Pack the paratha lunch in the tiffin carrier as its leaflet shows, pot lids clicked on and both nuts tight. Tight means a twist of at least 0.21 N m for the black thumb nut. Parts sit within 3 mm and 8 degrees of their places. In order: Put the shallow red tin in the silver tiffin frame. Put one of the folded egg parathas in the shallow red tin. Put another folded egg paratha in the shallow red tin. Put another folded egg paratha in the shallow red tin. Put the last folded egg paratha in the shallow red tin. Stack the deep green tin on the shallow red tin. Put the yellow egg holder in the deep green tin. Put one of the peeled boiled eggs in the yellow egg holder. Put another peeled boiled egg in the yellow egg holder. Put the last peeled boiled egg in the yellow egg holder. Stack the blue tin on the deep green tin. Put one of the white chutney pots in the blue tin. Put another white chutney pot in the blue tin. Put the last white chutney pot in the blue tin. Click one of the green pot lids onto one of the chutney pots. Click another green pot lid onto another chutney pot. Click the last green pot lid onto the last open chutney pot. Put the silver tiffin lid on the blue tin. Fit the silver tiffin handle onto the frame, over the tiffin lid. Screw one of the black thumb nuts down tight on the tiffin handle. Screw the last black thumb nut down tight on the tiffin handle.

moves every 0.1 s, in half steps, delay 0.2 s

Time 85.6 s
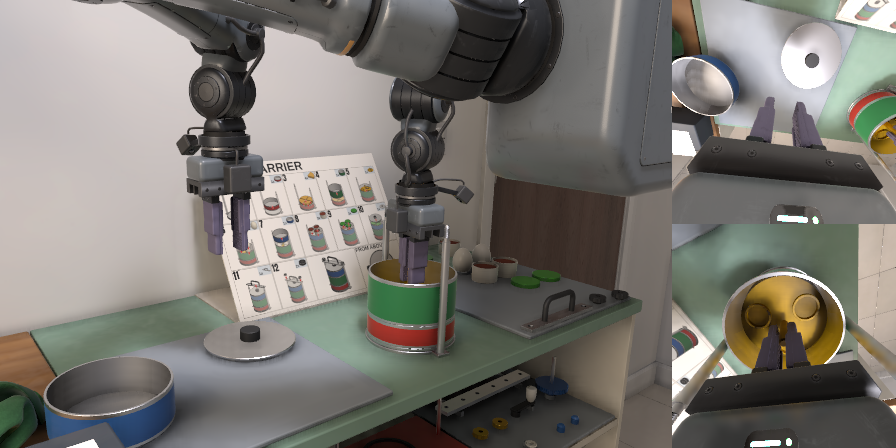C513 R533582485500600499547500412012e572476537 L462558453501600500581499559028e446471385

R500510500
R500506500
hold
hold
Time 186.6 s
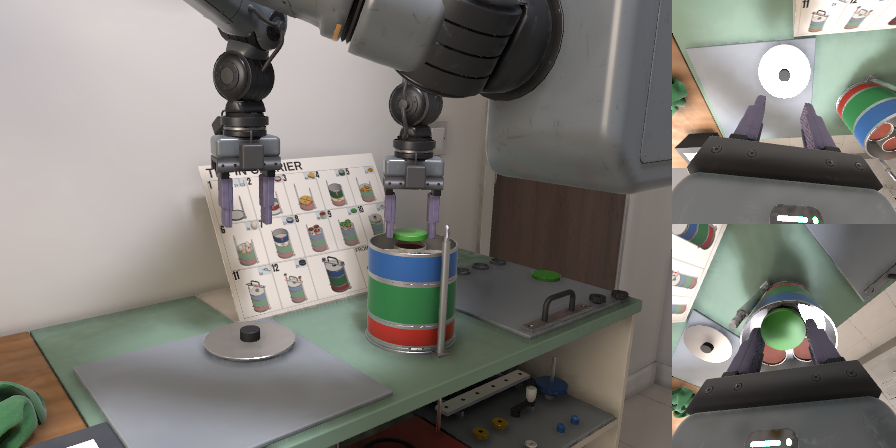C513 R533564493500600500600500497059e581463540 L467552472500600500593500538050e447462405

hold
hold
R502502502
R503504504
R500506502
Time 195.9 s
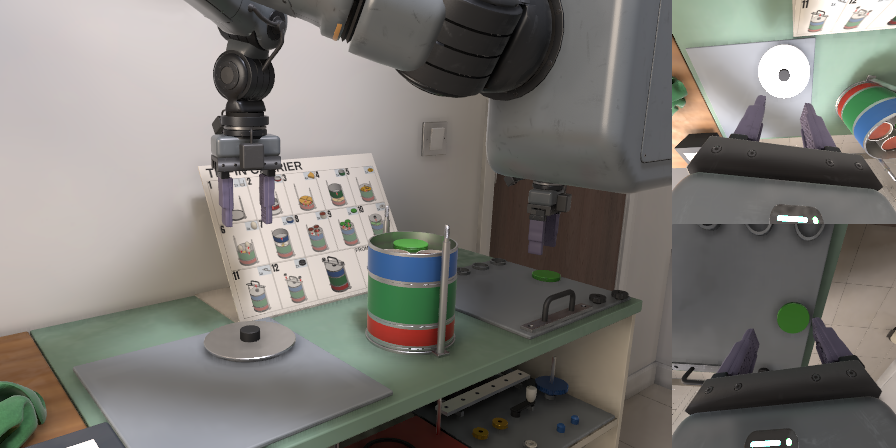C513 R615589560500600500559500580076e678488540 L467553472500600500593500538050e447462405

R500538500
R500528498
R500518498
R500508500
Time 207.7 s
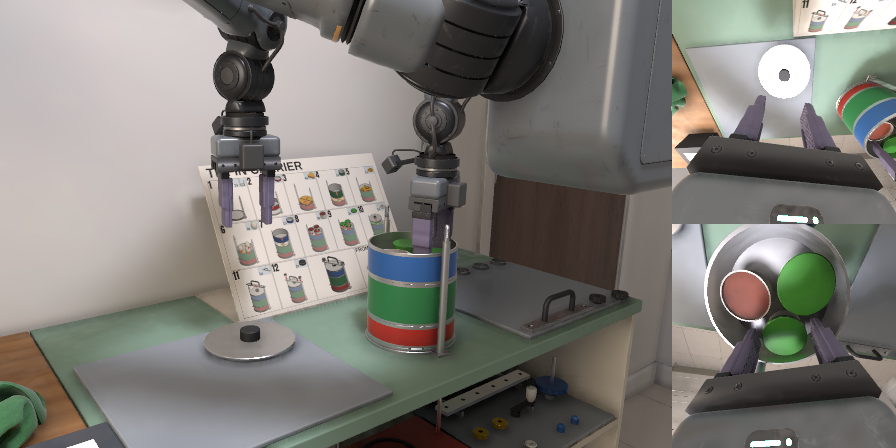C513 R540569481500600500553500585065e576468538 L467552472500600500593500538050e447462405

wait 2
R500488500e501484496
R500472500
R503460504
R505458509500504498504
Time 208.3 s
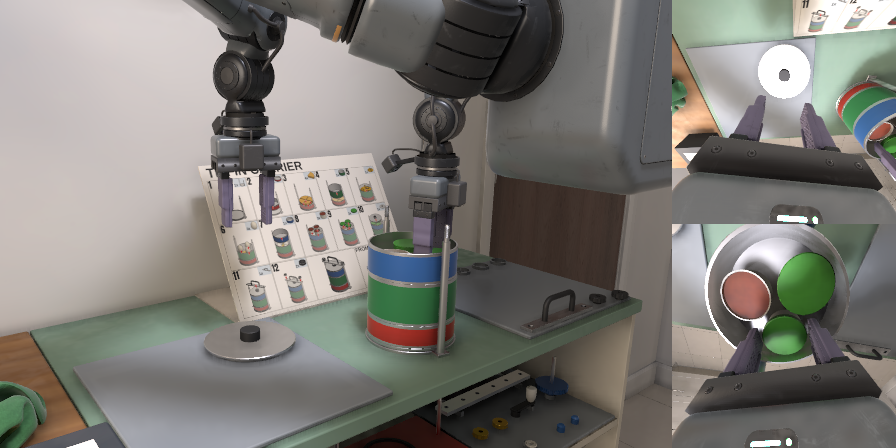C513 R540567481500600500553500585065e576464537 L467552472500600500593500538050e447462405

R512464529500514498500
R519476550500522500500
R526486565500528500500
R529494571500534500505
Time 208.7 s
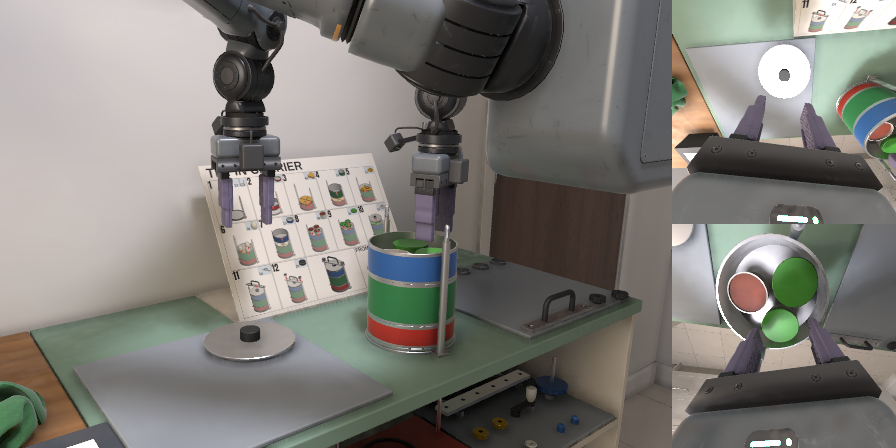C513 R542558486500600500559500581065e585460541 L467552472500600500593500538050e447462405

R527500573500536500500
R525504575500536500500
R519508574500536500500e560506522
R514514569500536498500e546494511
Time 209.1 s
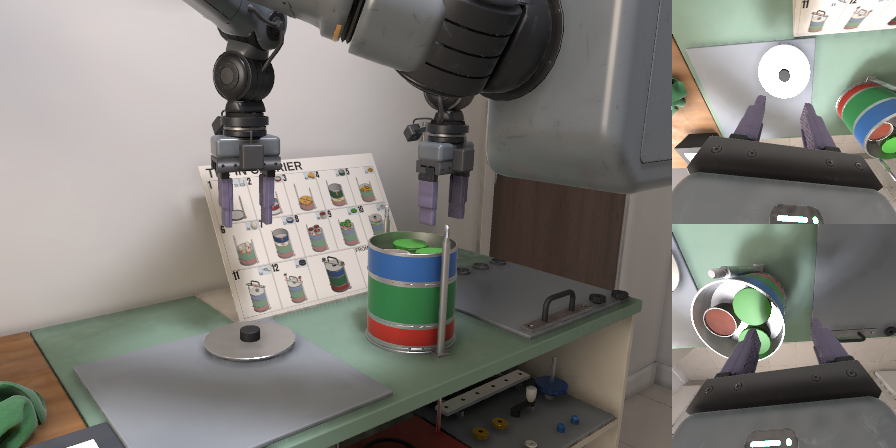C513 R548557501500600500578500563070e601462549 L467552472500600500593500538050e447462405

R508516566500536500500e537488505
R506514566502538500503e535498507
R506516566502538500500e532512509
R505518564500536500500e530516512
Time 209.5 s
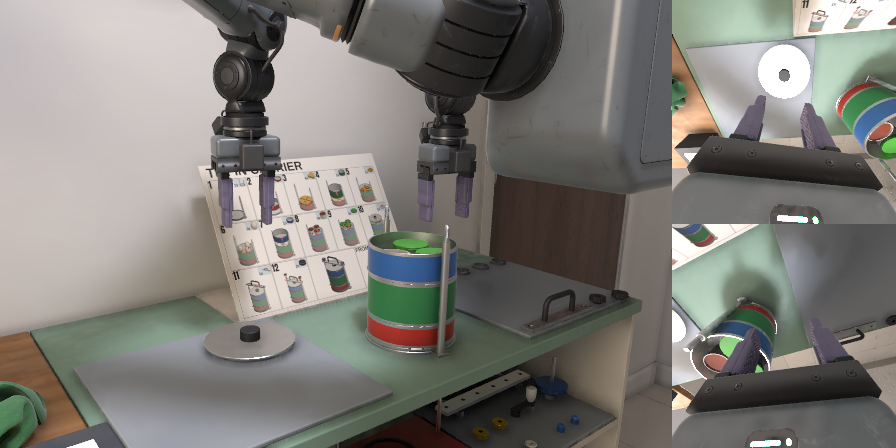C513 R551560517500600500592500539070e610461551 L467552472500600500593500538050e447462405

R505518564500536500500
R506520566500536500503
R508520566500536500496
R510520565502536500500
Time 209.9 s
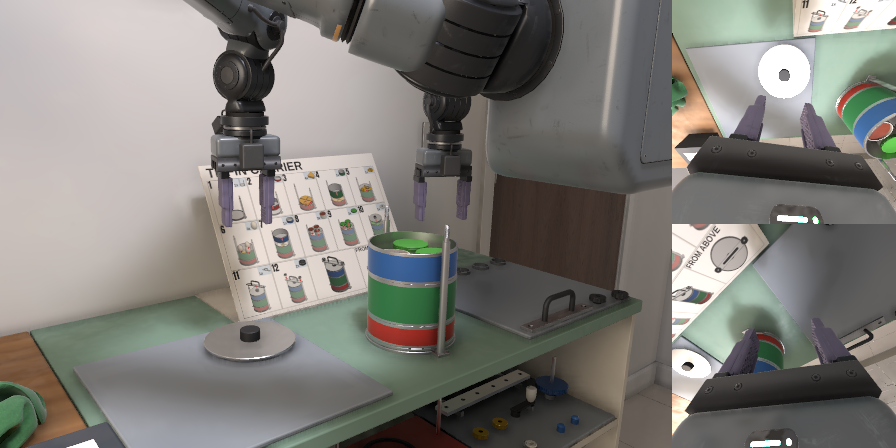C513 R552564531501600499599499511074e616465554 L467552472500600500593500538050e447462405

R509520563502536500500
R507518564500536502507
R507516564500538500500
R507518562500538500500
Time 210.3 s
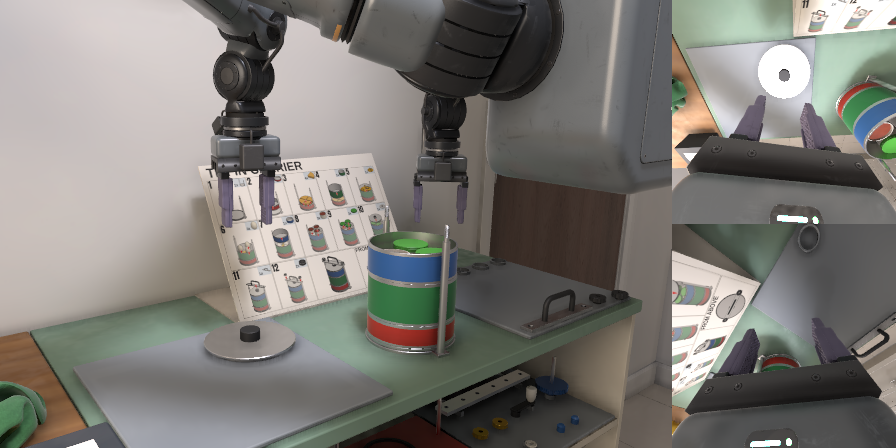C513 R554569546500600500598500483071e621469555 L467552472500600500593500538050e447462405

R505518562500536500500e504510501
R507518564502536500500
R507516564502536500500
R508518568500536500500
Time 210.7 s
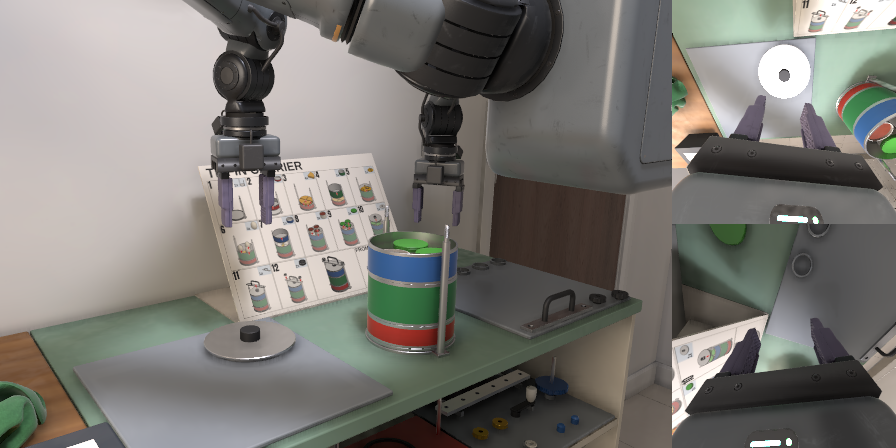C513 R556573560500600499589499455071e622472556 L467552472500600500593500538050e447462405

R503524574500534500500
R500532581500532500500
R496540583502526502500
R494544584502518502500
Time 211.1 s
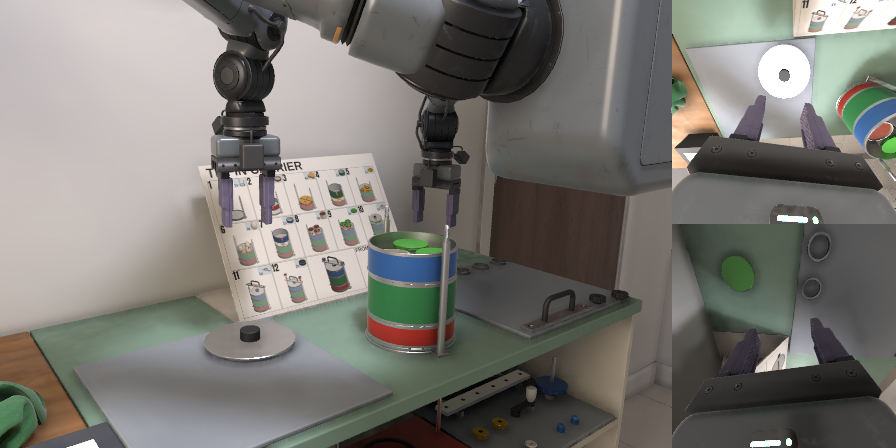C513 R557578576500600499574499433071e620478557 L467552472500600500593500538050e447462405

R493546576500512500500
R491548564502510500500
R492552542502506500500
R497556521e467534493
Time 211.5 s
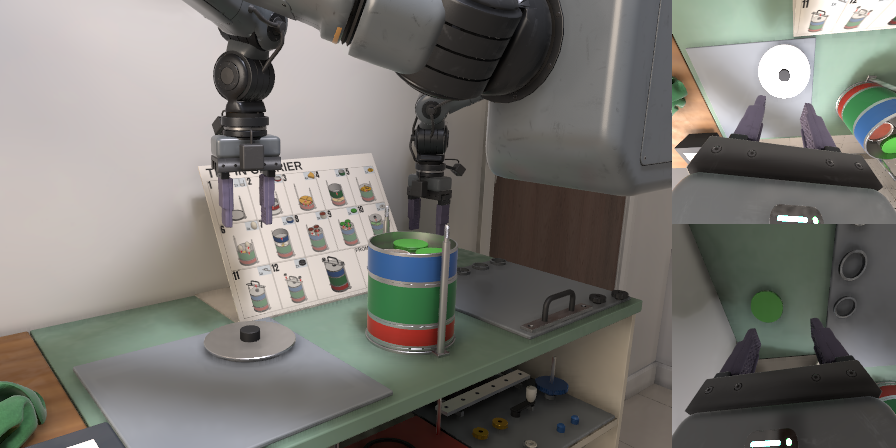C513 R556587594500600499564499423071e610486556 L467552472500600500593500538050e447462405

R499550508
R498540502
R500530500
R500520502
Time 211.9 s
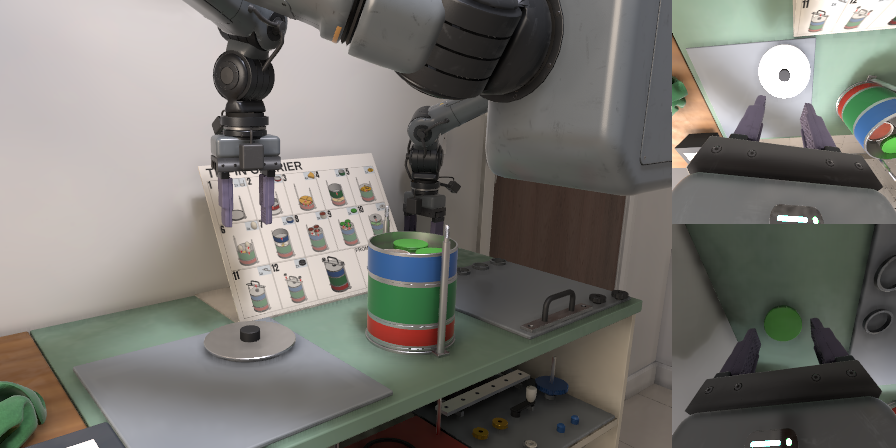C513 R555599598500600499563499422071e604494554 L467552472500600500593500538050e447462405

R500510502
hold
hold
R500504500500500500503
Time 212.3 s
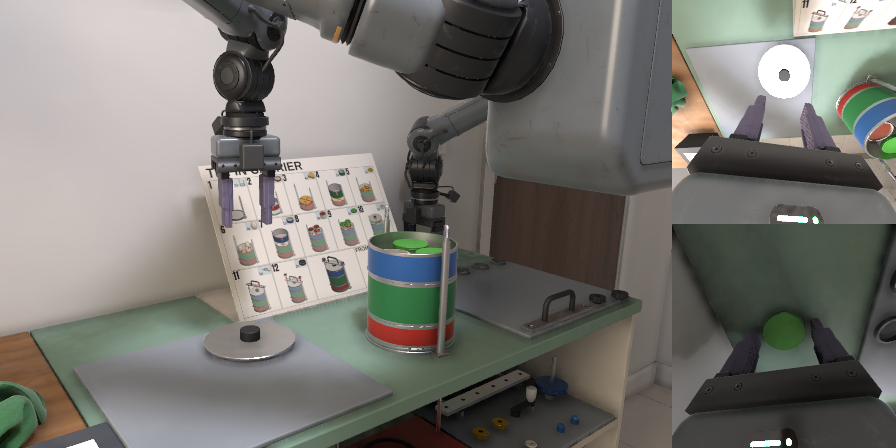C513 R555603598500600499563500422071e603496554 L467552472500600500593500538050e447462405

R500508500500500500495
R500508500
R500506500
R500504500
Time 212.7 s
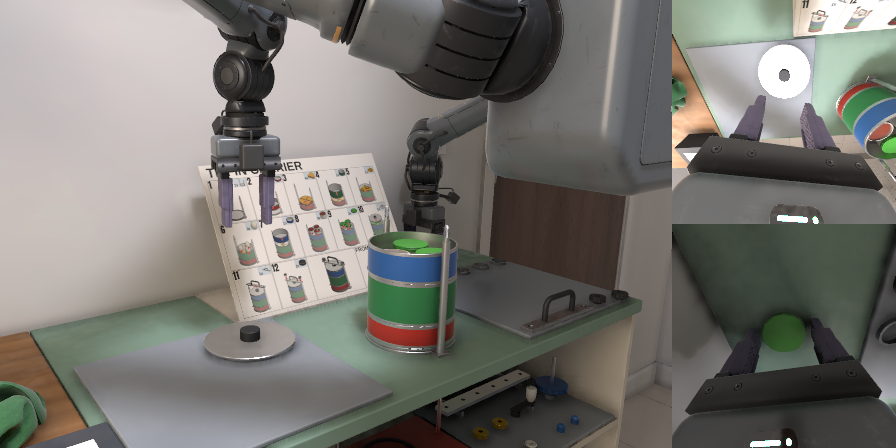C513 R555604598500600499563500422074e603496554 L467552472500600500593500538050e447462405

hold
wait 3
R500500500500502500460
R500500500500502500460
R500500500500500500460
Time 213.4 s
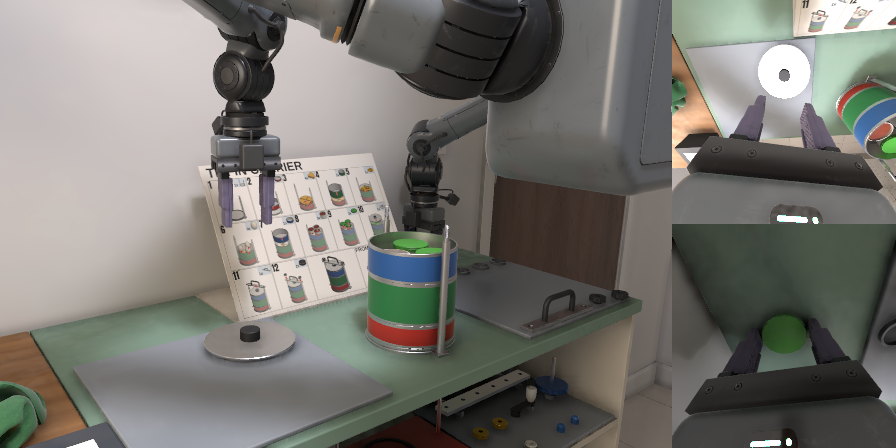C513 R555604598500600499563500422066e602497554 L467552472500600500593500538050e447462405

hold
R500500500500500500460
R500500500500500500490
R500500500500500500490
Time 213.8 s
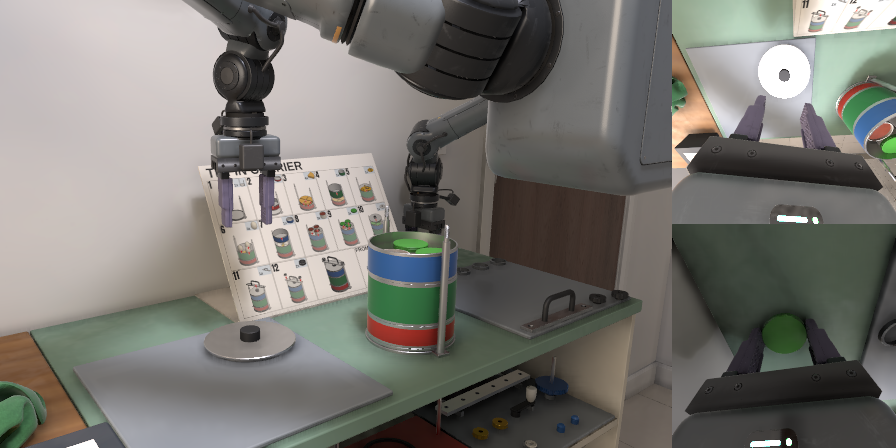C513 R555604598500600499562500422059e602497554 L467552472500600500593500538050e447462405

R500500500500500500490
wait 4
R500490500
R502478498
R503466495
R503458492
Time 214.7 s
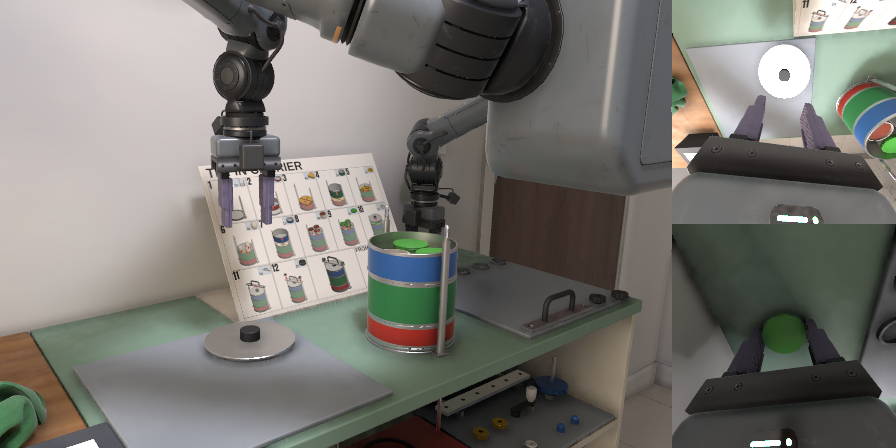C513 R555602598500600500562500422059e604495554 L467552472500600500593500538050e447462405

R503450481
R504446469500502500500
R505448455500504500500
R505450439498506500500e545460505
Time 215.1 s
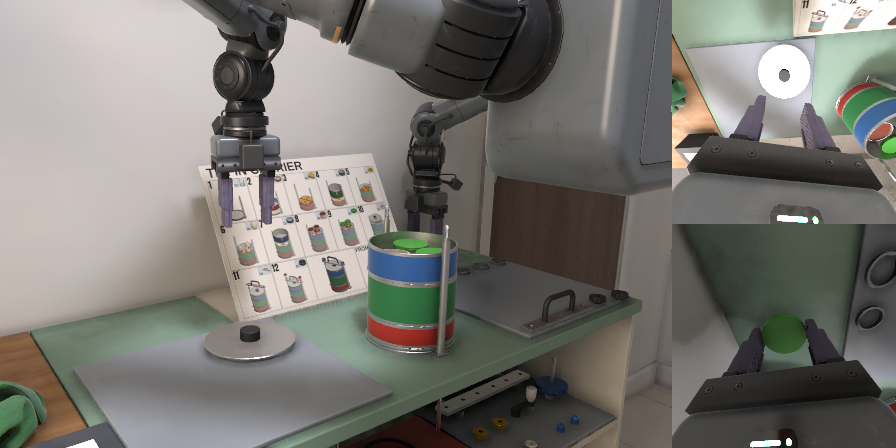C513 R556591594500600500562500421059e611487556 L467552472500600500593500538050e447462405

R505452424498508500500e545462503
R506454416498508498500e541468502
R506456414500508498500
R508458414500508500500
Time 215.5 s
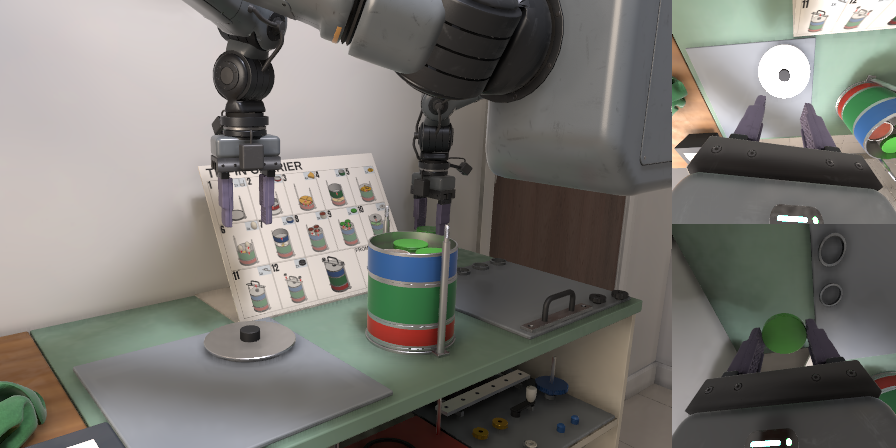C513 R557580578500600500557500418059e621479557 L467552472500600500593500538050e447462405

R508456414498508500500
R506456414498508498500
R502456415498508500500e505464493
R502458415498506500500e497454490
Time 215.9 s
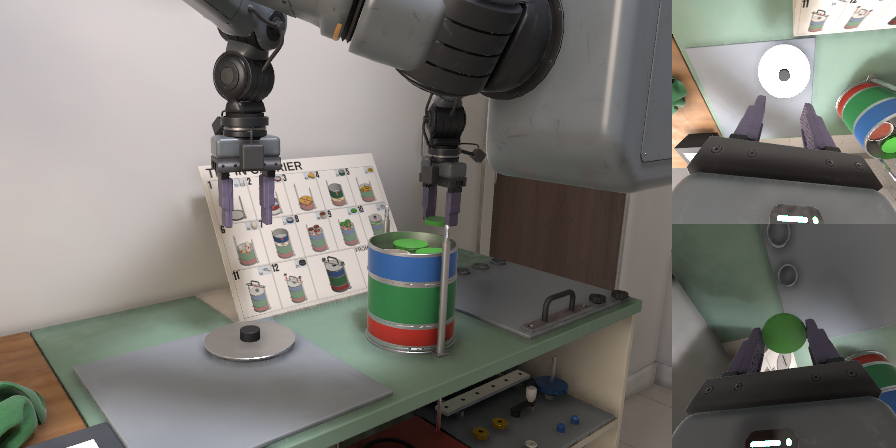C513 R559570559500600500552500415059e627475557 L467552472500600500593500538050e447462405

R499464413498506498500e489466494
R493472410498506498500e476466491
R488480407e464462489
R484484405e454472489
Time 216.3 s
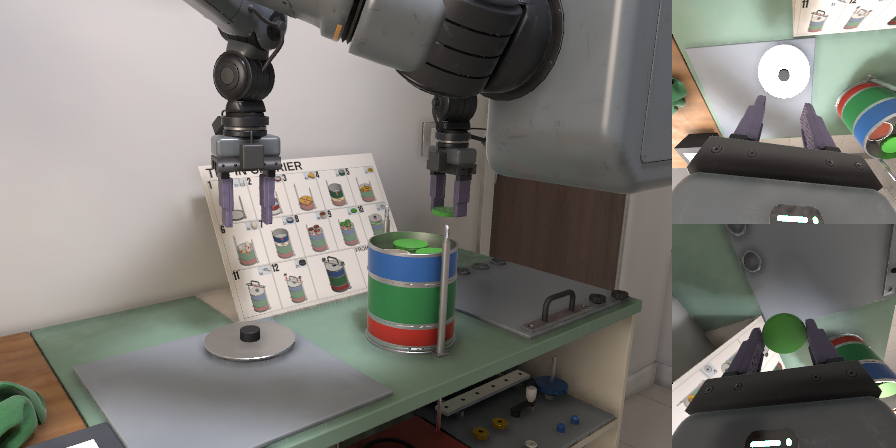C513 R558562539500600500548500412059e625466555 L467552472500600500593500538050e447462405

R478486404e444482490
R476490403e433488488
R476492403
R476496406
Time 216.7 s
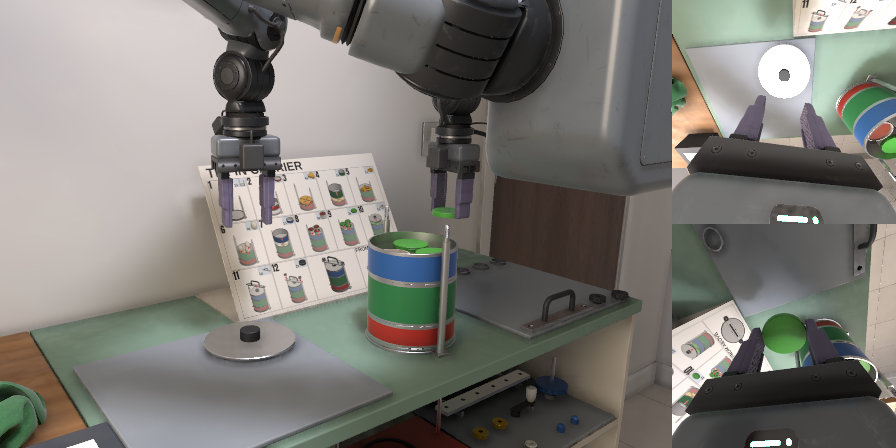C513 R554559518500600500548500412059e612461552 L467552472500600500593500538050e447462405

R470496409
R463496414
R448498423e413496460
R436502435e414498454
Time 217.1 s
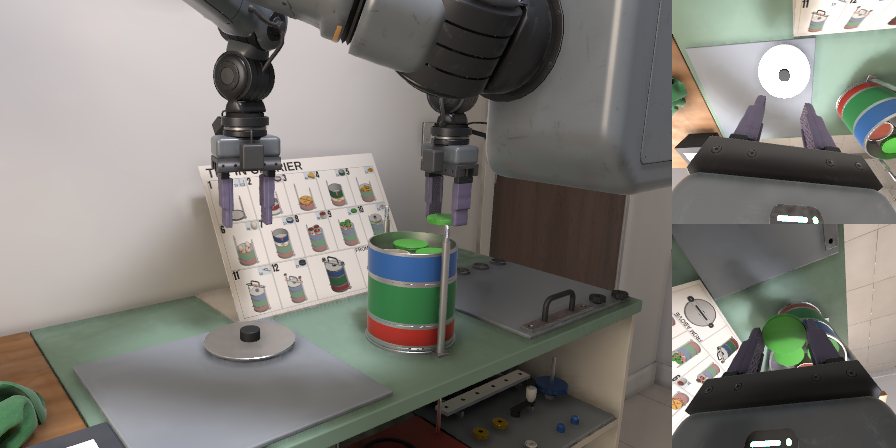C513 R547558498500600500548500412059e595461547 L467552472500600500593500538050e447462405

R431502445e425502455
R435502455
R444506466
R454514474500502502500
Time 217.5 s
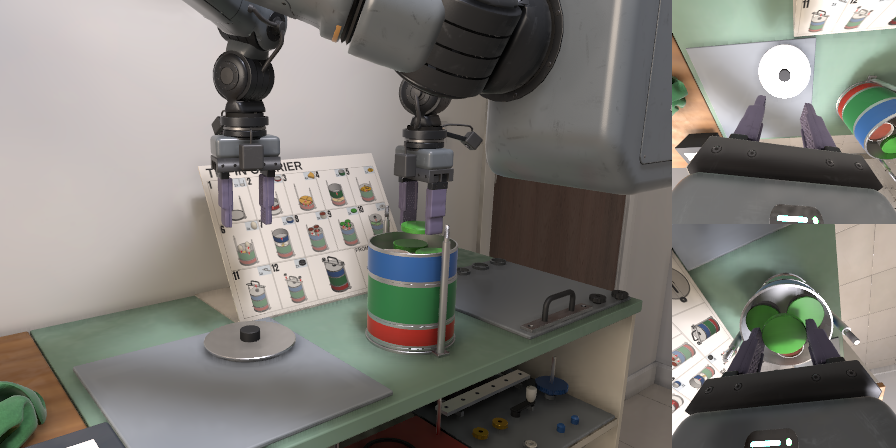C513 R533559485500600499548499412059e577461536 L467552472500600500593500538050e447462405

R469522484
R487528492
R496526499
R498520502
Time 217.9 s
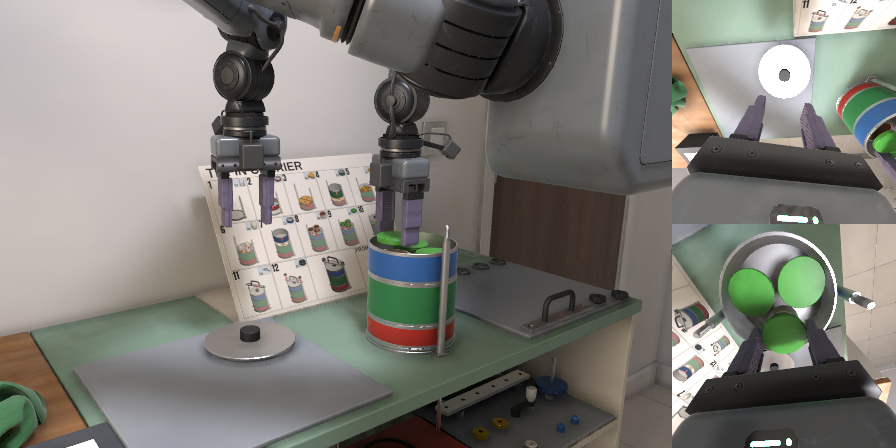C513 R526563481500600499547500412059e570465532 L467552472500600500593500538050e447462405

hold
hold
R500500500
hold
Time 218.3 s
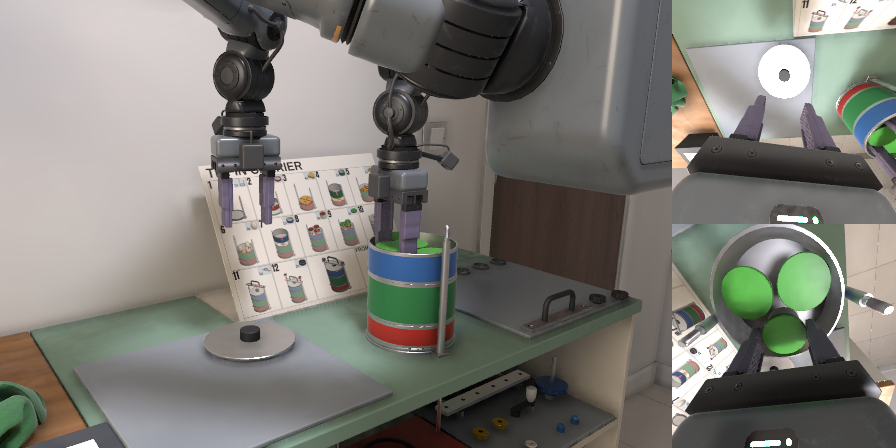C513 R526566481500600499547500412059e570466532 L467552472500600500593500538050e447462405

hold
R500502500
R498502500
R498502502
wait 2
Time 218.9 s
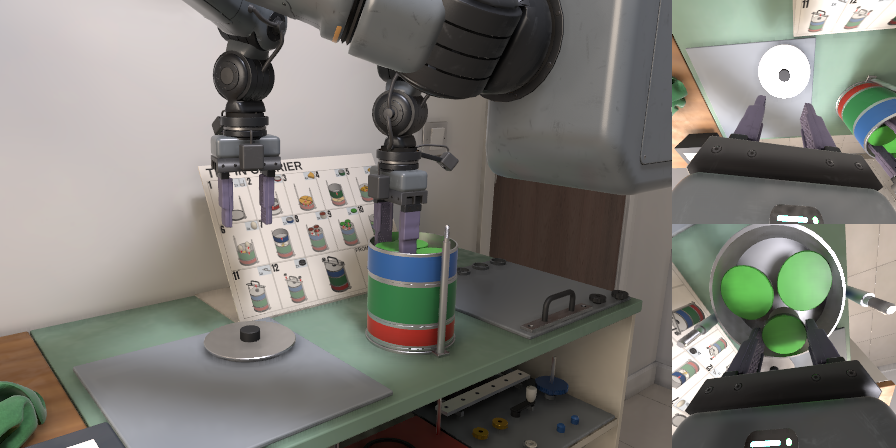C513 R525566481500600499547500412059e570467532 L467552472500600500593500538050e447462405

hold
R500502500
R500504498
R500508498
R500508500
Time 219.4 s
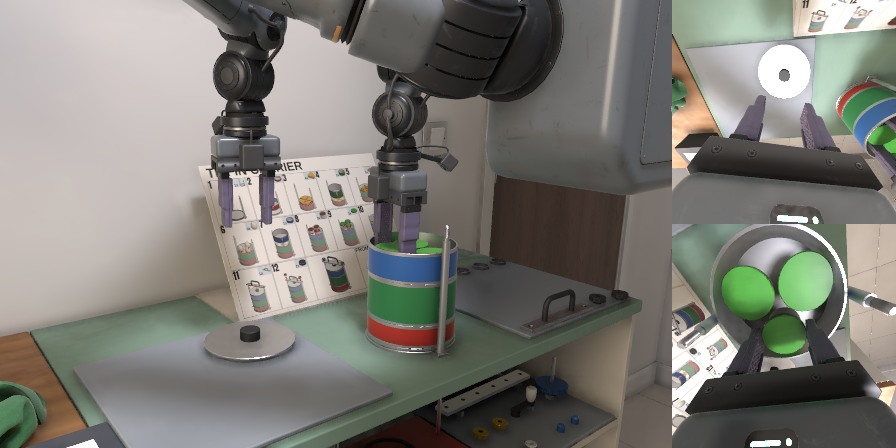C513 R525567481500600499547500412059e570467532 L467552472500600500593500538050e447462405

R500508500
R498506500
R500504500
hold
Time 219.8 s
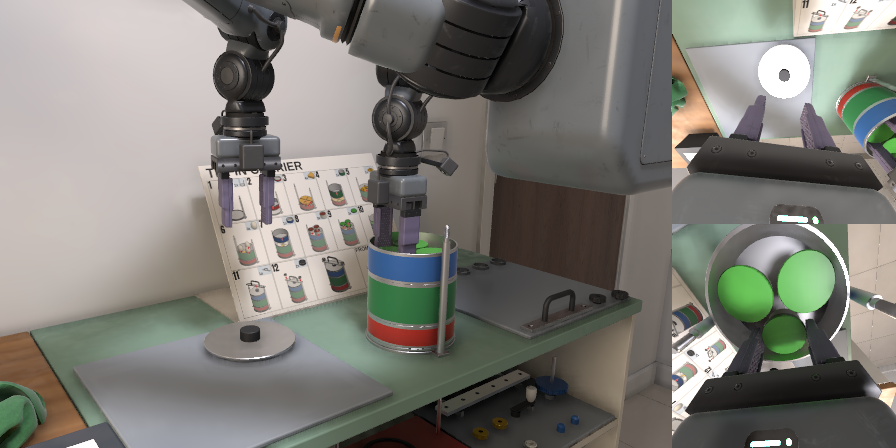C513 R525568481500600499547500412059e569468532 L467552472500600500593500538050e447462405

R500502500
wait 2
R500504500
R500508500
R500510500
hold
R502514500
hold
R502514500
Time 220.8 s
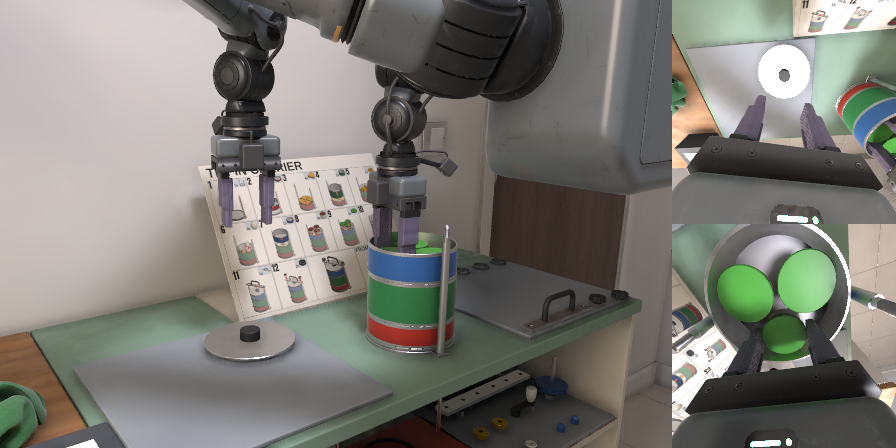C513 R525568481499600499547500412059e569468532 L467552472500600500593500538050e447462405

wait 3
R502506500
R502500500
R502496502
R500490502e502486498
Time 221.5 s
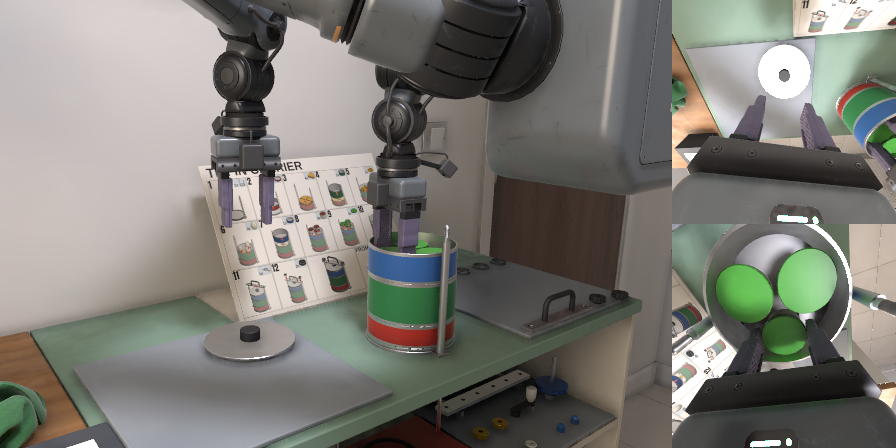C513 R525569481499600499547500412059e569469532 L467552472500600500593500538050e447462405

R498488500
R498490498
R500494498
R500496500
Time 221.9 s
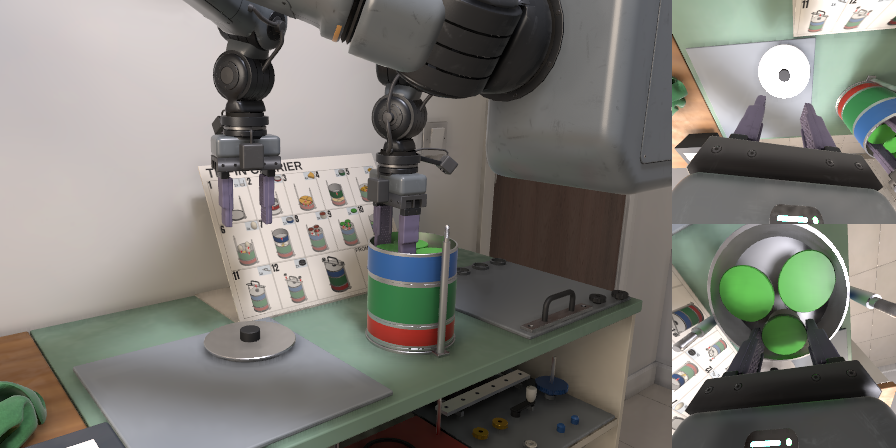C513 R525567481500600499547500412059e569466532 L467552472500600500593500538050e447462405

hold
hold
R502504500
R504508501
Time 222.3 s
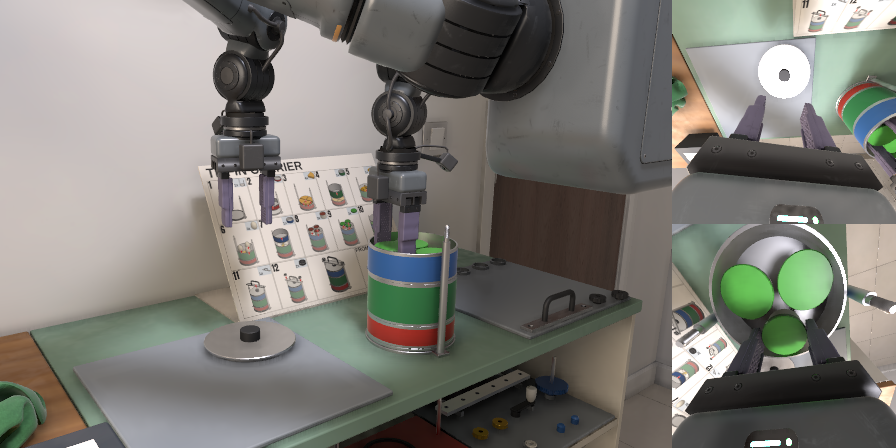C513 R525566481500600499547500412059e569466532 L467552472500600500593500538050e447462405

R504508499
R502508500
R500506500
R500504500
